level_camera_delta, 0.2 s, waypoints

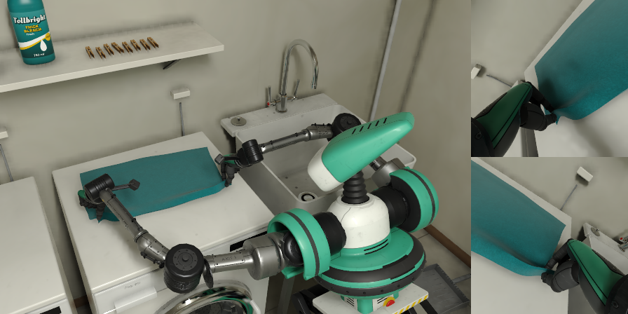R -3 974 1155, -13 99 -3, -41 -3 91, 0, tips 16 32 124, 17 49 125, 6 44 66, -9 40 59, -21 39 53. L -400 974 980, -13 99 -4, 42 2 -91, 0, tips 14 -36 125, 16 -53 126, 6 -44 65, -10 -40 58, -21 -39 53. Camera 996, 2 60 80, 100 -3 0

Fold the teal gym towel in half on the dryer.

R486455534500501500501t501516495i503484493m500501498r500501499l500501499 L484454535499501499500t503480493i504518493m500500499r500500499l500500499
